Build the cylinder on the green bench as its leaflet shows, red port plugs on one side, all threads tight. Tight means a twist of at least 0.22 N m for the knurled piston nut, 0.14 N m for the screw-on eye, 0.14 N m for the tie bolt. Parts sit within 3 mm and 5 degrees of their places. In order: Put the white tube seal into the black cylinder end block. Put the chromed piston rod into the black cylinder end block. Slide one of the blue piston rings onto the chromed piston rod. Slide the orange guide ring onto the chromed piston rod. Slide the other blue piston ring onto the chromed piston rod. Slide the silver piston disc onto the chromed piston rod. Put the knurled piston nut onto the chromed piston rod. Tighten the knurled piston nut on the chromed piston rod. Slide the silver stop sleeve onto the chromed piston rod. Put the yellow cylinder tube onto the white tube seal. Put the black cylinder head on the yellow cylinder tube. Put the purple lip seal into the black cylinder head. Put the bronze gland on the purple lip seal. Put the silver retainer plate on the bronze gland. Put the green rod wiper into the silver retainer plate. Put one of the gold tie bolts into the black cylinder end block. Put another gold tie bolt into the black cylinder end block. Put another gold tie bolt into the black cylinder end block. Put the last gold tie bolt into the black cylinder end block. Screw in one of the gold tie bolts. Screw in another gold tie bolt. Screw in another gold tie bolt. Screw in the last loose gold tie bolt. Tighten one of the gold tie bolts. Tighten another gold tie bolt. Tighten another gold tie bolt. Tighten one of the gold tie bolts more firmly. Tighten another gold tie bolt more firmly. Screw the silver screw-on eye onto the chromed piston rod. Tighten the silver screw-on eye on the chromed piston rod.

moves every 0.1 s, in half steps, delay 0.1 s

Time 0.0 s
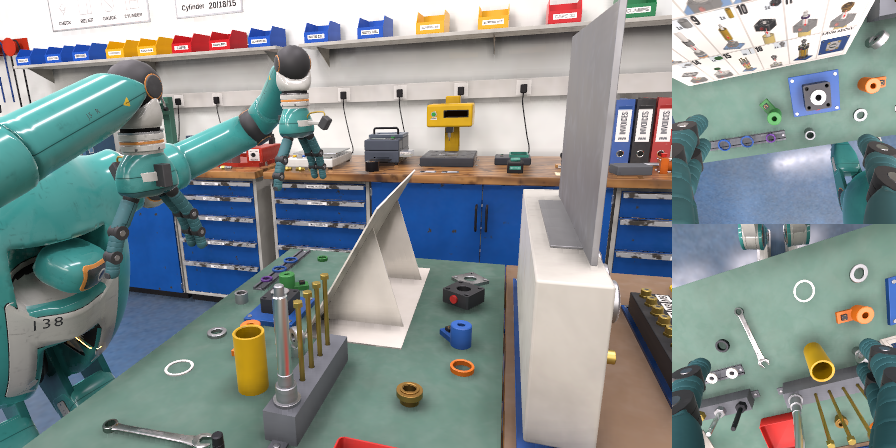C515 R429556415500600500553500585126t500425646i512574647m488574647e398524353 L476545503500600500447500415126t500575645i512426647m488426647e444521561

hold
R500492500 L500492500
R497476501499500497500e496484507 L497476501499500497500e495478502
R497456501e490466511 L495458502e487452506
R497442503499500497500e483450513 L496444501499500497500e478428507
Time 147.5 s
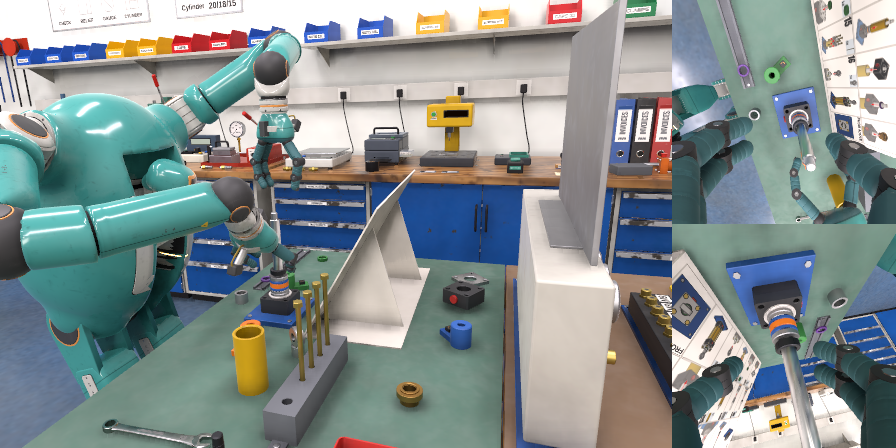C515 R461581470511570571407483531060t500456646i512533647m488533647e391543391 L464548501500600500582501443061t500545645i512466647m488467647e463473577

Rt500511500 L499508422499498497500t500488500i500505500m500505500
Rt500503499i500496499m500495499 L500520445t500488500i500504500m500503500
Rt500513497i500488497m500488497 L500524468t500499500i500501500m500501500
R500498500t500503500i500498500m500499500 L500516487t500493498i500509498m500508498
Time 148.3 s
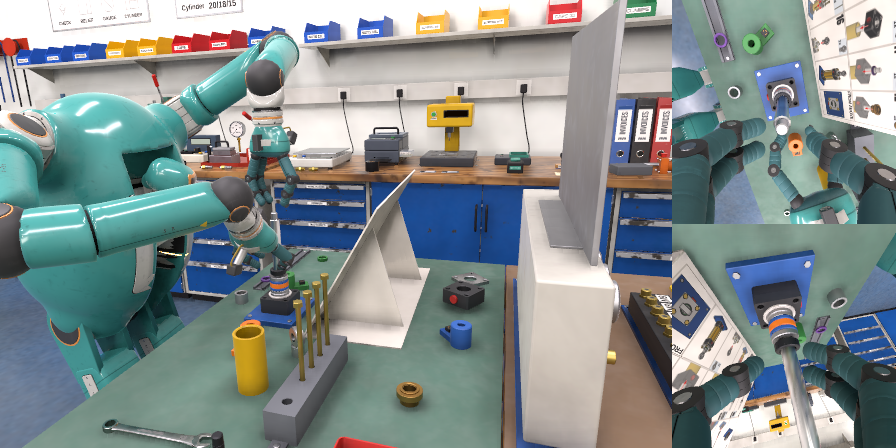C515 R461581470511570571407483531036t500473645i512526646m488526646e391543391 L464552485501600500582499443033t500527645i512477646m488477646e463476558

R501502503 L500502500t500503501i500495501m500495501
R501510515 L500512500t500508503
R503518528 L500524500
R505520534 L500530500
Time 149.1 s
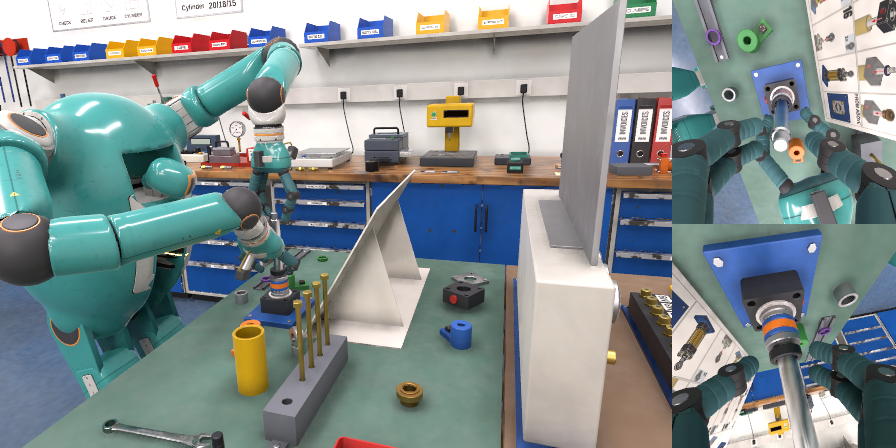C515 R462587480511570571407483531044t500469645i512530647m488529646e395547395 L464561485501600500582499443036t500527646i512474646m488474646e465479557

R503514522 L499522502
R502506513 L500512500
Re505496498
hold
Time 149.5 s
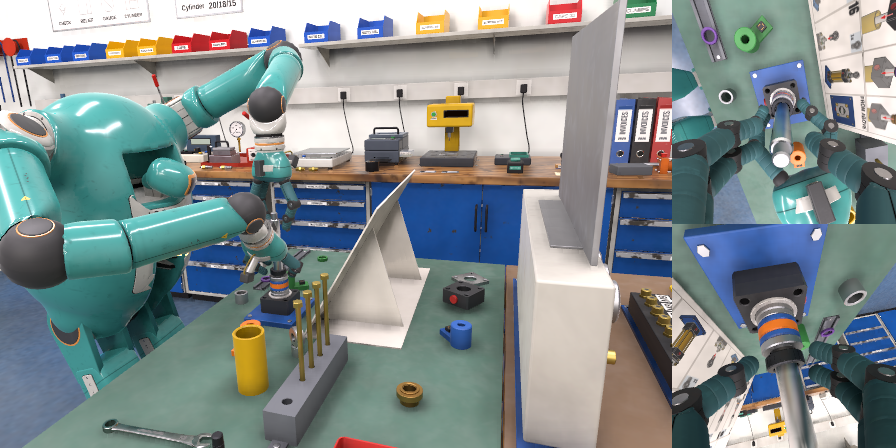C515 R463590484511570571407483531044t500469645i512530647m488529646e397549398 L464565485501600500582499443036t500527646i512474646m488474646e466481556

hold
hold
hold
R501500503t500505500i500495500m500496500 Lt500494500i500505500m500504500
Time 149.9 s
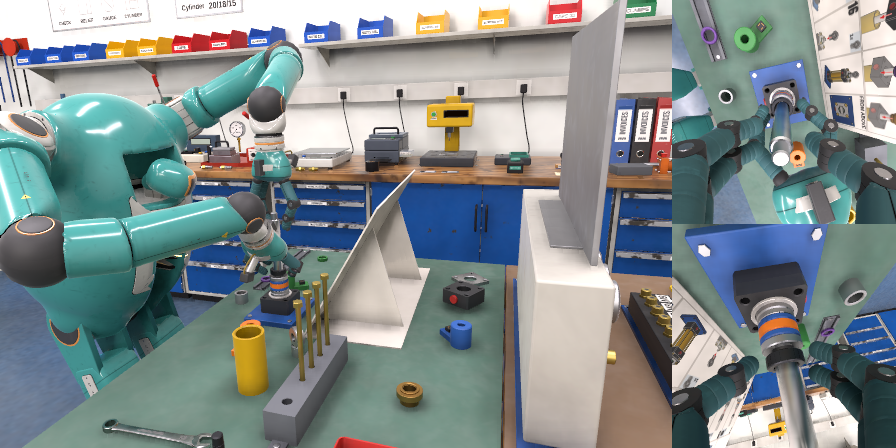C515 R463590484511570571407483531044t500469645i512530647m488529646e398549397 L464565485501600500582499443036t500527646i512474646m488474646e466481556

R502500505
R502500505t500505500i500495500m500496500 Lt500494500m500504500
R502500505t500503499 Lt500494500i500505500m500504500
Rt500510497i500492498m500492498 Lt500494500i500504500m500504500
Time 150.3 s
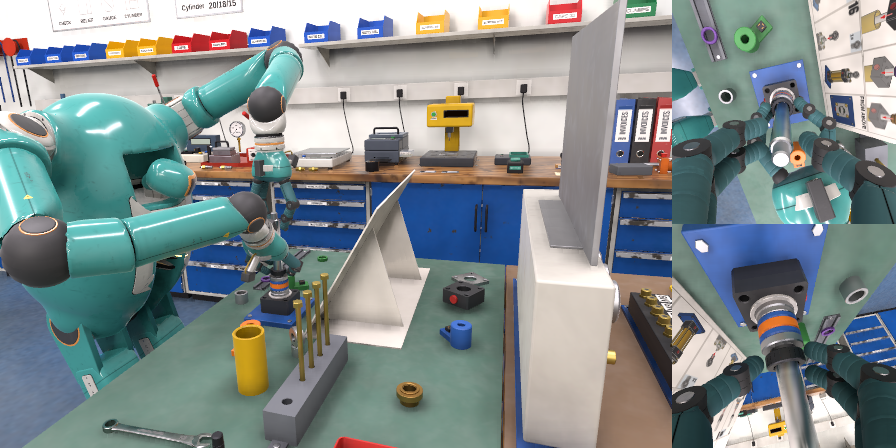C515 R464590485511570571407483531035t500474645i512525647m488526646e398549398 L464565485501600500582499443026t500521646i512479646m488478646e466481556

Rt500503499i500497499m500499500 Lt500494500i500504500m500504500
Rt500507498i500493498m500495499 Lt500494500i500505500m500504500
R500500500t500497501i500501500m500502501 Lt500494500m500504500
Rt500496502m500502501 Lt500500499i500505500m500504500
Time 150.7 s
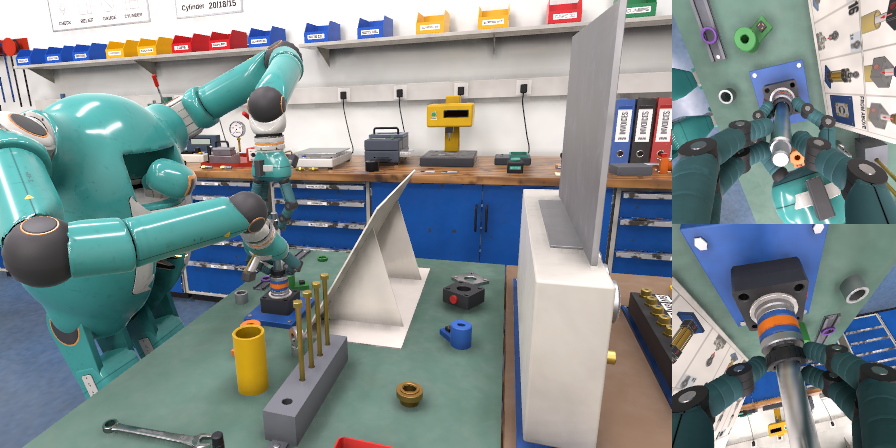C515 R464590485511570571407483531028t500478644i512524646m488522645e399549398 L464565485501600500582499443015t500515646i512484646m488482646e466481556

Rt500495502 Li500505500m500504500
Rt500498501i500499500 Lt500501499i500505500m500499500
Lt500498500i500501500m500500499
R501500503 Lt500486495i500507497m500508497
R503500510t500501499 Lt500478490i500514493m500516494
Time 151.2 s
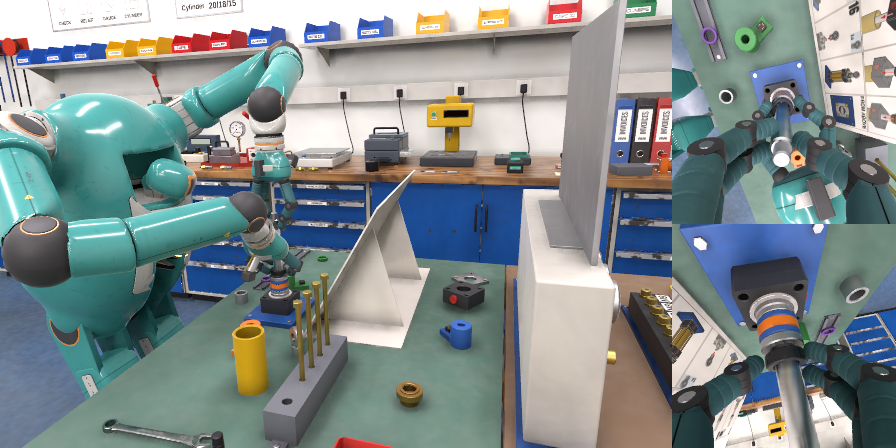C515 R464590485511570571407483531034t500474646i512525646m488524646e399549398 L464565485501600500582499443013t500516646i512487647m488484646e466481556

R500500519 Lt500480491m500514495
R484500528t500501500 Lt500479490i500515493m500516494
R466500524 Lt500480489i500515493
R465500473 Lt500479489m500517493
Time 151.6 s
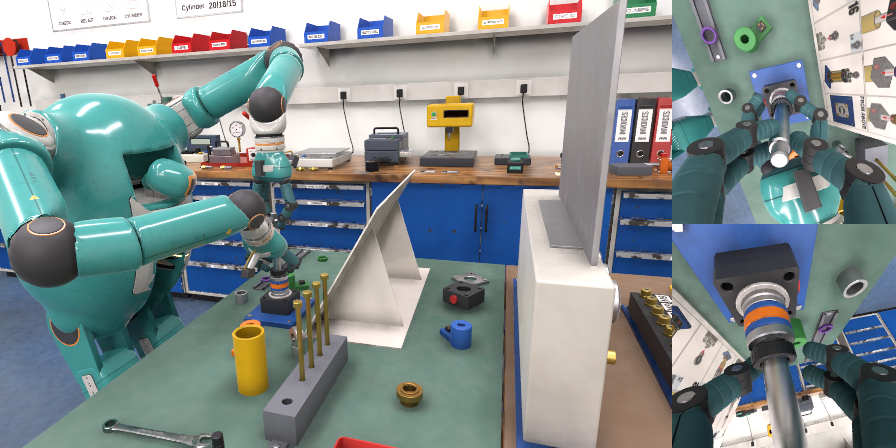C515 R462590490511570571407483531034t500473646i512524646m488524646e400549399 L464565485501600500582500443008t500513645i512488646m488485646e466481556

R476500426 Li500516493m500518493
R519502431t500509498 Lt500477487i500518491m500521491
R562500474t500511497e533494520 L500500500500500500500t500475486i500519491m500522491
R564498535t500503499e558498541
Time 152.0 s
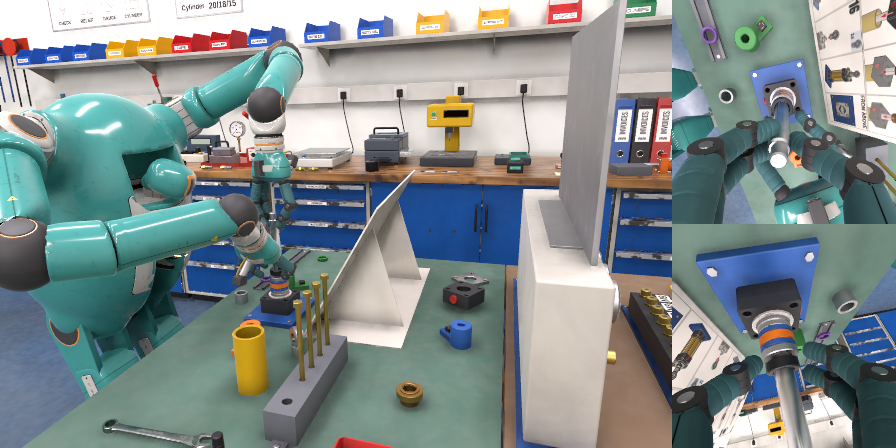C515 R463589479511570571407483531033t500474646i512524646m488524646e394549395 L463565485501600500582500443008t500512645i512489646m488485646e466481556

R533498577e551504543
R485496575t500499501m500488499e518506517 Lt500473483i500521489m500523489
R440502528i500487498m500494499e471502480 Lt500473484i500520490
R437506462i500495500m500498500e443496455
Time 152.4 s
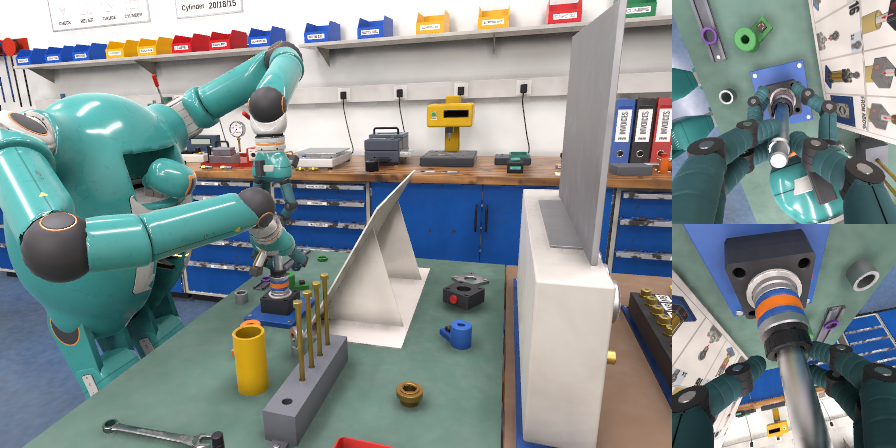C515 R464590491510570571406483531033t500475645i512526647m488525647e402549401 L464565486500600500582500443007t500512644i512489645m488486646e466481556

R470500420i500499500e443488455
R519502432t500509498m500501500e484494486
R563496477t500511497e533500522
R562496540t500503499e559502543 Lt500478488i500516492m500520491
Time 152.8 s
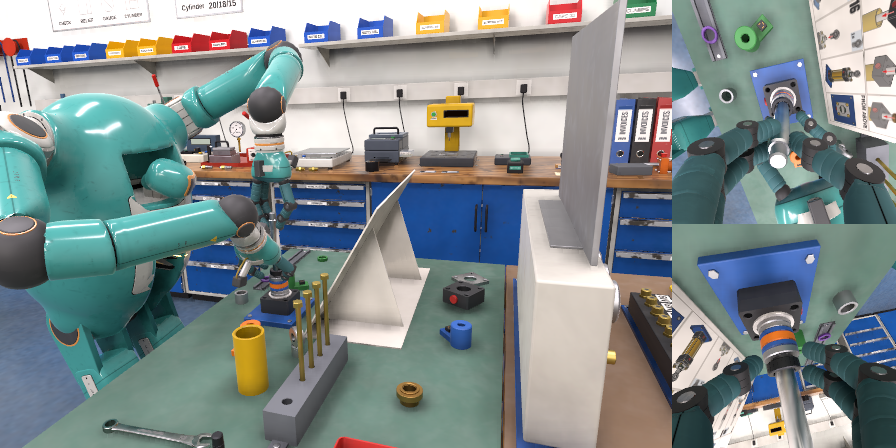C515 R463590479511570571407483531033t500474646i512524647m488524647e394548394 L463565485500600500582500443007t500512644i512489645m488485646e466481556

R531500582t500499500e555506544 Lt500482491i500514494m500517493
R487494582503504497500m500489499e521506520 Lt500479489i500516493m500519492
R440500534i500490499 Lt500475486i500518491m500522490
R436500464m500498500 Lt500480490i500514494m500518492
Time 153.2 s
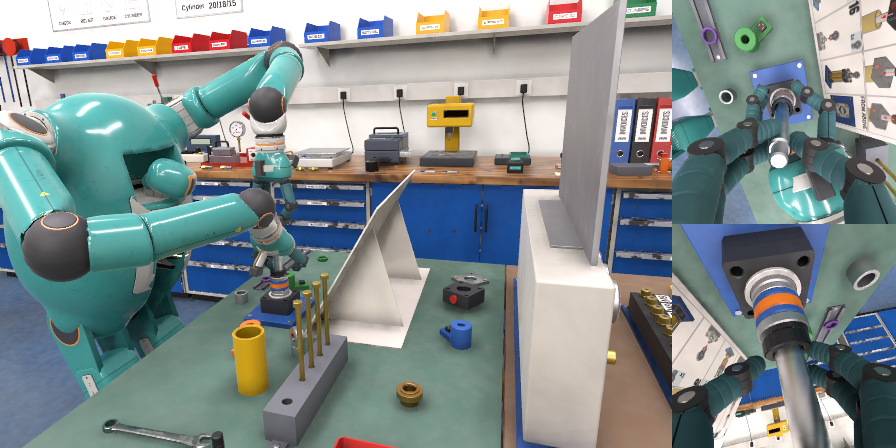C515 R466590491510570571406482530035t500475645i512527647m488526647e403548401 L464565486500600500582500443008t500512645i512489645m488485646e466481556

R469500418i500499500 Lt500481491m500517493
R519506424t500509498 Lt500480490m500519492
R563504471t500512498 Lt500481490i500513494m500518492
R564500536t500504499e558502541
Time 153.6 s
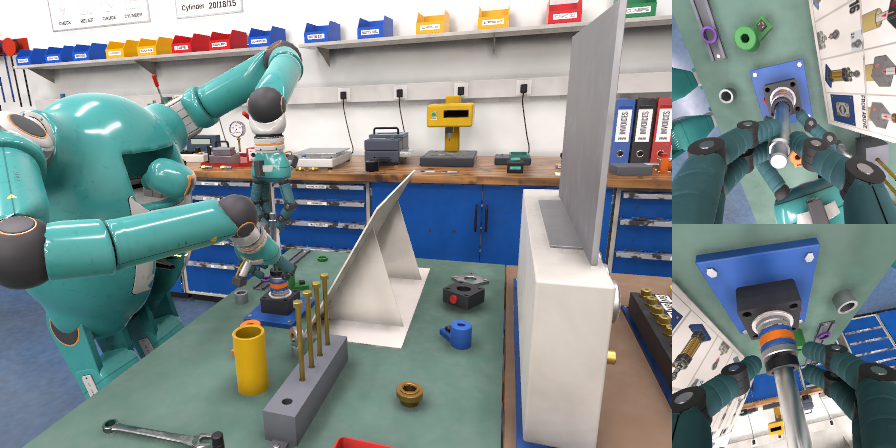C515 R463590479511569571407483531034t500473646i512524647m488524647e394548394 L463565485500600500582500443008t500512645i512490645m488485646e466481556

R532498581e555500542
R487494582t500499500m500489499 Lt500478488i500515493m500520491
R445498538i500487498 Lt500475486i500517492m500522490
R441502467i500495499m500498499 Lt500480490i500512494m500518492
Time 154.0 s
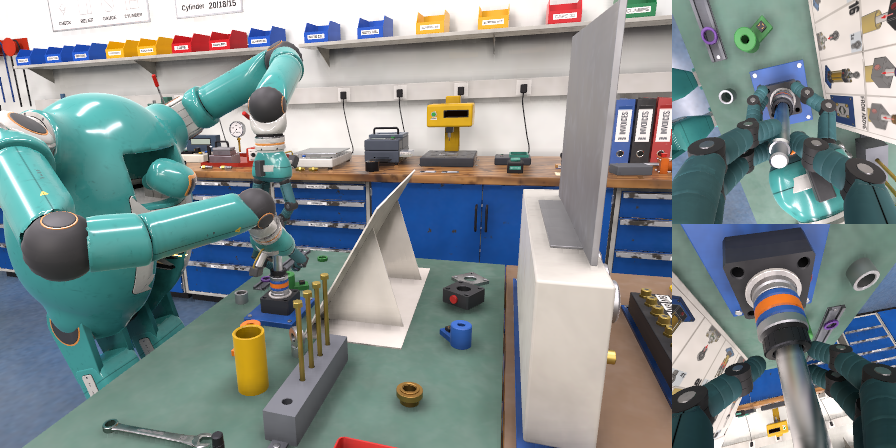C515 R464590491510570571406482531033t500475645i512527647m488525647e403548401 L464565486500600500582500443008t500512645i512490645m488485646e466481556

R475500420i500499500 Lt500481491i500512495
R521506427t500507499m500501500 Lt500480490i500513495m500519492
R560502472t500511498 Li500512495
R560496535t500503500e557498538 Lt500481491m500518492
